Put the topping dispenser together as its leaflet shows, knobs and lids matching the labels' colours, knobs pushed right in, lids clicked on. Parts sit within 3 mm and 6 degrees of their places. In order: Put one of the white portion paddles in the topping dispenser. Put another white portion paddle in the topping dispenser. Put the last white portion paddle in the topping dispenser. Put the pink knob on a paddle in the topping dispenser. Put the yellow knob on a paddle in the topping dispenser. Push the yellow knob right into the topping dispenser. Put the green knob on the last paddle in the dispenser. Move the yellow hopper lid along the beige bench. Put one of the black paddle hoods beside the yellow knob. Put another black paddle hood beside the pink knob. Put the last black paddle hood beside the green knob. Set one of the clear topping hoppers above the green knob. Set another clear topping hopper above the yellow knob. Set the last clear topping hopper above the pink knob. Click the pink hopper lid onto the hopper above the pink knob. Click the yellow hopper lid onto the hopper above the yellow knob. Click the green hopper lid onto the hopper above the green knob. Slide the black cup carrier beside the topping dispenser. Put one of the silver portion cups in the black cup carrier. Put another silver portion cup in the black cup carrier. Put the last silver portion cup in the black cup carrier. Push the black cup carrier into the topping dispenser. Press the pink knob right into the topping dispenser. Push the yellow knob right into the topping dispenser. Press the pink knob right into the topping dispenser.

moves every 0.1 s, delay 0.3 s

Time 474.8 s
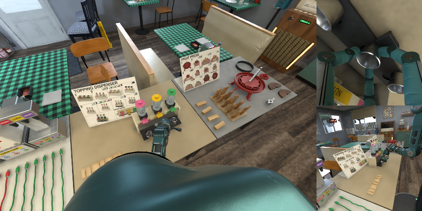C554 R507700345487592536431518429041t500471652i525514652m474515652e494648247 E475555

Rm509491496
Rm509491496
Rm509491496
Rm509491496
Rm509491496
Rm509491496
Rm509491496
Rm509491496
Ri493497498m509491496
Ri493497498m509491496
Rm509491496
Rt500504499i497499499m504496499
Rt500499500i501500500m500500501
Rm499500500
hold
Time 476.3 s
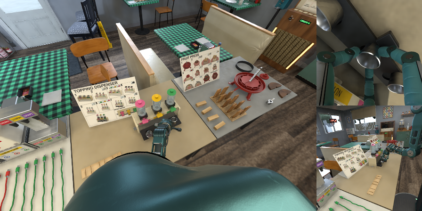C554 R507700345487592536431518429041t500471652i525514652m474515652e494648247 E475555

hold
hold
Rt500501500
Rm501499500
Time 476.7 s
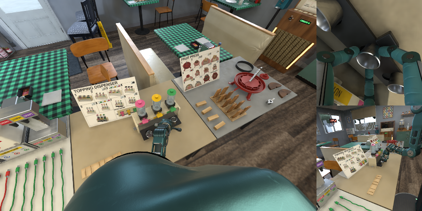C554 R507700345487592536431518429044t500470652i526515652m472516652e494648247 E475555

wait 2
Rt500501499m502499499
Rt500500499m501499499
hold
Rt500498500i502501500m499501500
R500499500t500497500i503502500m498501500
Rm498501500
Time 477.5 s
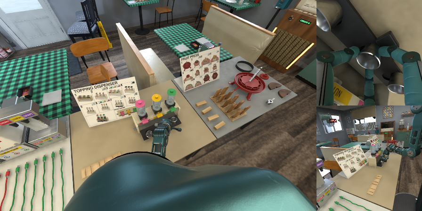C554 R507700345487592536431518429044t500470652i526515652m473516652e494648247 E475555

R499499500t500498500m498501500
Rt500497500i503502500m497502500
R500498500t500496501i504502501m497502501
Rt500496501m497502501
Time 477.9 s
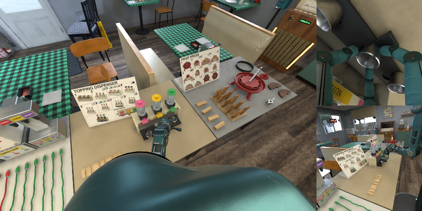C554 R507700345487592536431518429049t500467652i528516652m471517652e494648247 E475555

R500497499t500495501i505503501m496502501
R500495498499501500500t500497500i503502500m498501500
R500491496498502500500t500495500i505503500m496503500
R501488495498503500500t500499500i502501500m498501500
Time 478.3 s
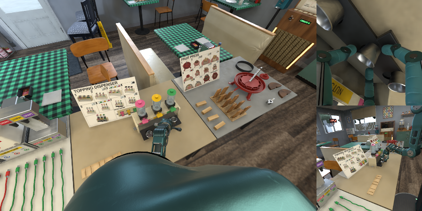C554 R507699345487592536431518429057t500463653i532518653m468519652e494648247 E475555

R503487493497505501500t500495500i505503500m495503500
R505486491496507501500t500498500i502501500m498501500
R508485487494510501500t500492500i506504500m493504500
R510486484492512501500t500498500i502501500m498501500
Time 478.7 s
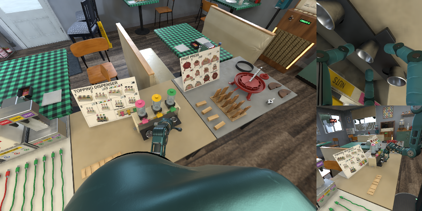C554 R507695344488593534429516432066t500459653i536521653m465520652e494648246 E475555

R511488482492514501500t500493500i506503500m494504500
R510491481492515501500t500498500i502501500m498501500
R510495478492515501500t500493500i506504500m493504500
R511499476492515501500t500498500i502501500m498501500
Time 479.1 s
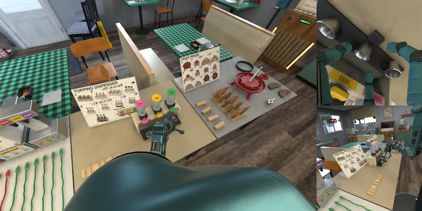C554 R512689336492596526417508445077t500453653i540523653m460523653e494648247 E475555

R512501474491515501500t500493500i506504500m494504500
R512501474492515501500t500498500i502501500m498501500
R511502474492515500500t500493500i507504500m493504500
R511504474492515500500t500498500i502501500m498501500
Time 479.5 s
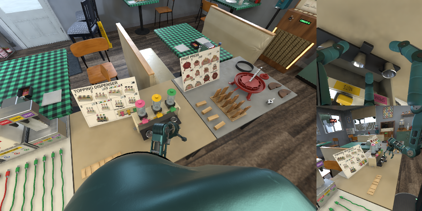C554 R516688327494598518408502462086t500448653i544526653m455526653e494648247 E475555

R511508477493514499500t500493500i507504500m493504500
R510511478493513498500t500498500i503501500m498501500
R510512478493513497500t500492500i507504500m493504500
R510511478494512497500t500498500i502501500m498501500
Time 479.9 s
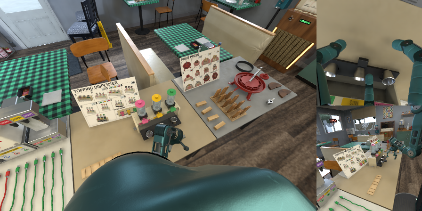C554 R521689316497600508401498484097t500443653i549528653m451529653e494648246 E475555

R508510482495510498500t500493500i506504500m494504500
R506507487496507499500t500490500i509505500m491505500
Rt500485500i514508500m486508500
R501501498499501499500t500484500i515509499m485509499
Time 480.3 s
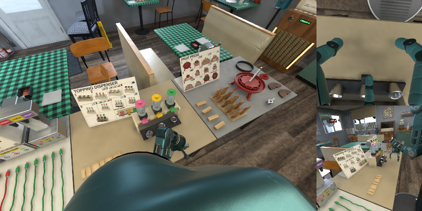C554 R525694306501600499400501502109t500437653i554531653m446531653e494648244 E475555

Rt500490500
Rt500493499
Rm498501500
hold
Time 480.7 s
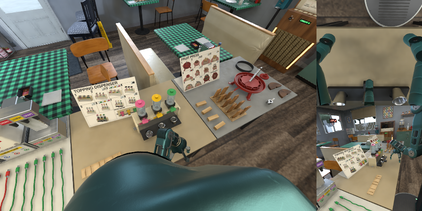C554 R527695303502600496400502507144t500420653i570540653m431540653e494648243 E475555

Rt500495498i504502498m496502498
Rt500488493i511506494m489506494
Rt500480487i518510488m482510488
Rt500480485i518511487m482511487
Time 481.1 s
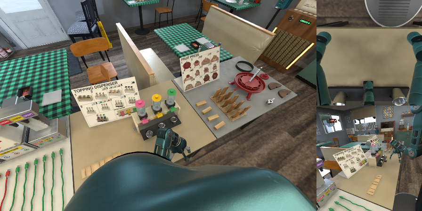C554 R527695303502600496400502507148t500415652i573542652m427542652e494648243 E475555

Rt500486489
Rt500494494i507504494m493504494
hold
hold
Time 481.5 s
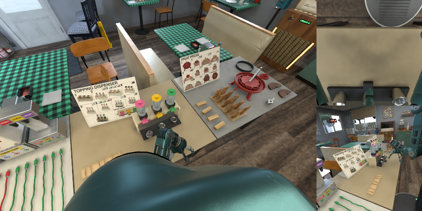C554 R527695304502600496400502507148t500393637i592553640m408553640e494648243 E475555

R500504501
R501510502
R501516504
R500519504
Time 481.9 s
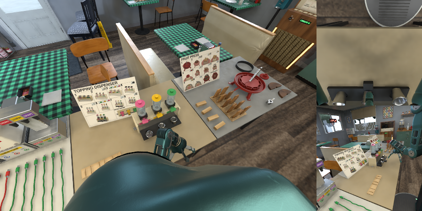C554 R527695304502600496400502507148t500391635i594554638m406554637e494648243 E475555

R500518504
R500515504
R499511503
R499509503
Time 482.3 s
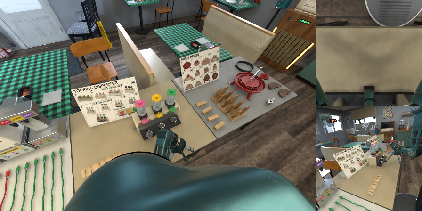C554 R527702305502600496400502507148t500391635i594554638m406554637e494648244 E475555

R499507502
R500505502
R500503501
hold
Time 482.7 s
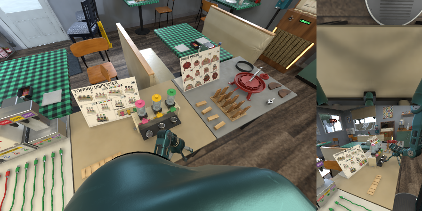C554 R527707306502600496400502507148t500391635i594554638m406554637e494648245 E475555

hold
R499500500
R498501500
R498501500
R498501501
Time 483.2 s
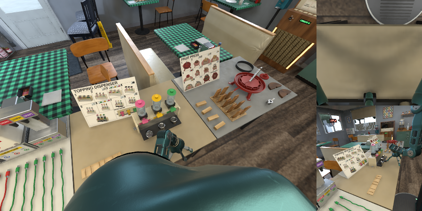C554 R526708307502600496400502507148t500391635i594554638m406554637e494648246 E475555

R498501502
R497501504
R497500505
R498499505
